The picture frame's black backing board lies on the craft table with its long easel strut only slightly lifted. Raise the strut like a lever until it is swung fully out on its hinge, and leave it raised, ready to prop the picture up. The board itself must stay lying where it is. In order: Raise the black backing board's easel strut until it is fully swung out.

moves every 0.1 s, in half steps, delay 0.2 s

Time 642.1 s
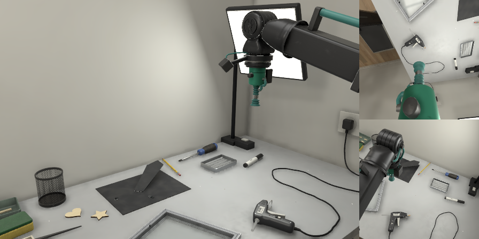C516 R544547448500600500441500580040e559506430

hold
R495502505
R488506511500502500500
R473516526502504500500
R456526542504506499500
R442536555504508499500
R432542565506510499500
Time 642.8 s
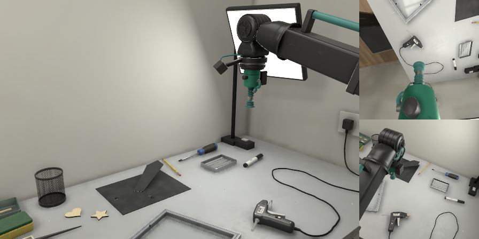C516 R539550453500600501442499582040e554508434

R427546570506510501500
R423546571506510501500
R424548569506510501500
R426546568506510499500
R427548570506510499500
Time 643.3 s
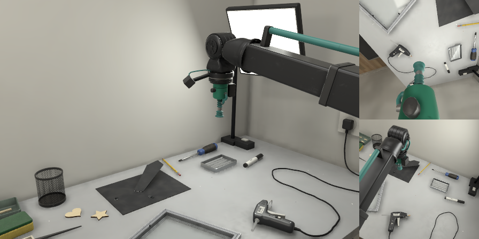C516 R523560469501600505449496586040e540516446

R425548573506510501500
R428550568506510501500
R428550568506510501500
R428552568506508499500
R431552569504508499500
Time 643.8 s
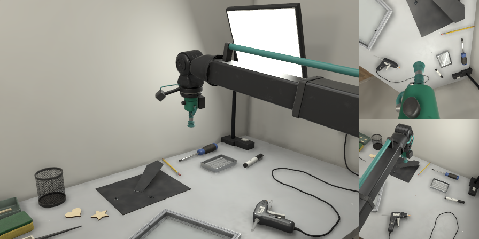C516 R502574488502599510458491590040e517529465

R431556569504510501500
R432556567506510501500
R434558565506510501500
R436562566506510499500
R443562561506510499500
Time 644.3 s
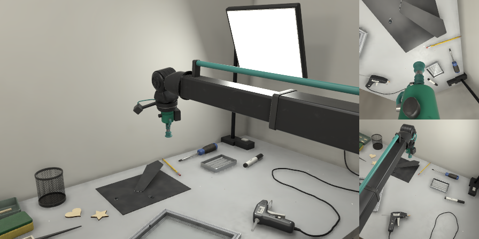C516 R486587504504599514464488593040e503539477

R452560553506508501500
R465552540504506501500
R479544527502504500500
R488536519502504500500
R492526512
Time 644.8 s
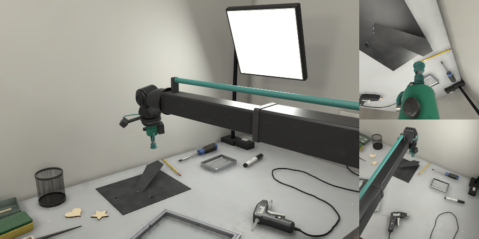C516 R473603518505598518472484595040e487555491

R497518507502502500500
hold
hold
hold
hold
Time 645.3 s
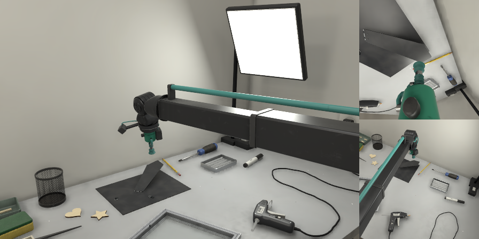C516 R472607520506598519473483595040e486559492

R502504500
R503524504
R506548507500500500460
R504562511
R504560511
R504544507
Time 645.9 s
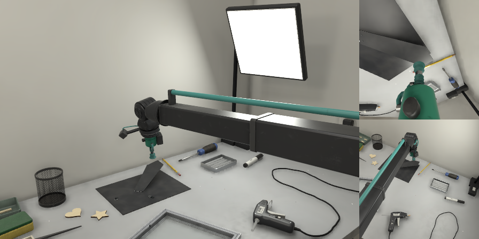C516 R473614521506598519473484595040e486563493

R503528504
R500512502
R500504500
hold
hold
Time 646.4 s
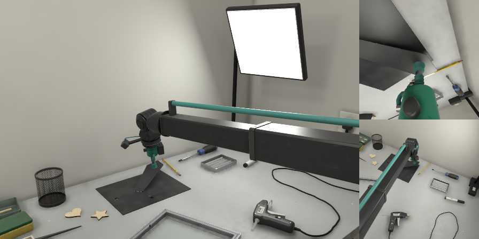C516 R473622522506598519473483595000e487572495

R500494498504500499500
R499486496512500498500
R498474492521500494500
R498464488529500492500
R495458485535500491500
R494456481536500488500
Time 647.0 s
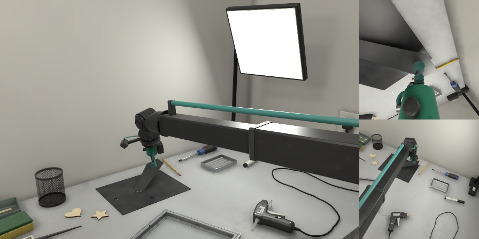C516 R473620522508596526473477593000e486571491

R494458479536500488500
R494460479537500490500
R494468479531500492500
R494474483525500493500
R495484487517500494500
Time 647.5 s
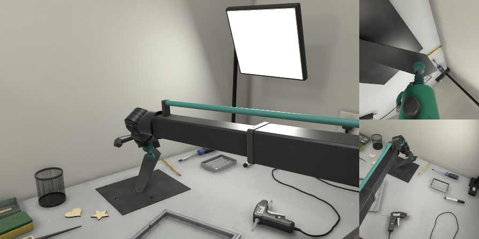C516 R472609517516583554469452582000e482567474

R498490492512500498500
hold
hold
hold
R500500500500500500530
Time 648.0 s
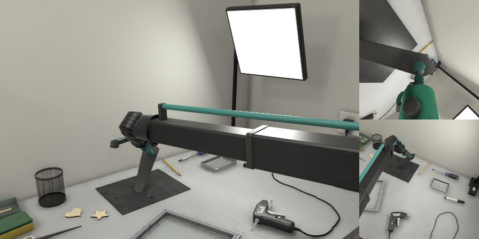C516 R471605514519573565467442575000e480568466

hold
hold
hold
hold
hold
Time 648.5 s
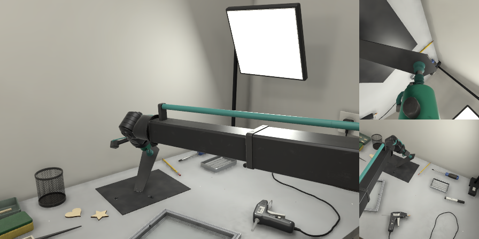C516 R471605514519573565467442575040e480568466

R499494496
R498488488
R493474477
R490460463
R486446452
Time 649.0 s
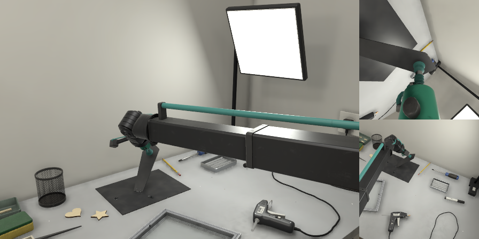C516 R470604513519573565467442575040e480567465

R485440446
R486446454
R490458463
R494476479
hold
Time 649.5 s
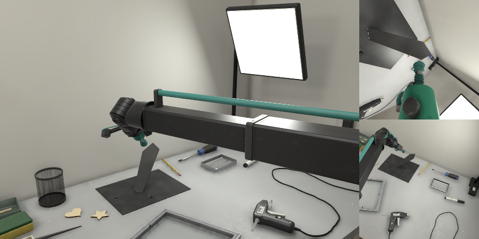C516 R467590500519573565467442575040e477554453

hold
hold
hold
hold
hold
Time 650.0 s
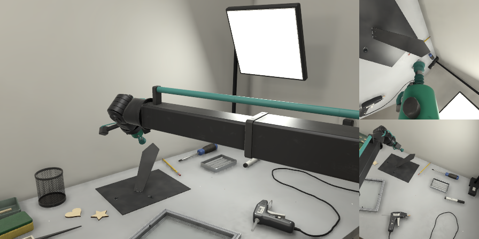C516 R466589499519573565467442575040e477553452

hold
hold
hold
hold
hold
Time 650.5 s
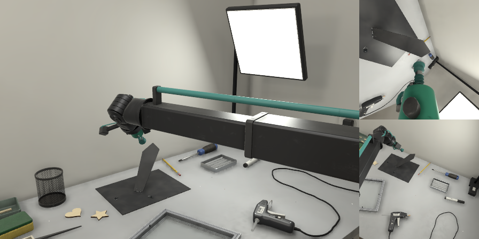C516 R466589499519573565467442575040e477553452

done
